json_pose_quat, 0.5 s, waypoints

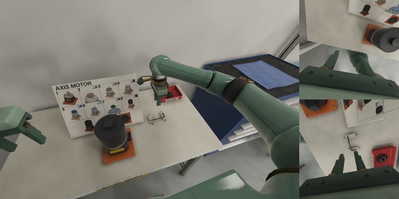R 510 -195 179, 0 0 -100, 100 -3 0, 30. L 355 259 313, 1 -1 -100, -2 -100 1, 62. Base. Camera 119 -24 629, 66 -21 -72, -31 -95 0
{"right": {"position": [0.510, -0.195, 0.179], "rotation": [0.000, 0.718, 0.696, -0.002], "gripper": 0.030}, "left": {"position": [0.355, 0.259, 0.313], "rotation": [0.004, 1.000, -0.008, 0.004], "gripper": 0.062}, "base": [0.000, 0.000, 0.000]}

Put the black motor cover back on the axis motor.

{"right": {"position": [0.511, -0.196, 0.178], "rotation": [-0.001, 0.719, 0.695, -0.003]}, "left": {"rotation": [0.003, 1.000, -0.014, 0.003]}, "base": [0.000, 0.000, -0.001]}
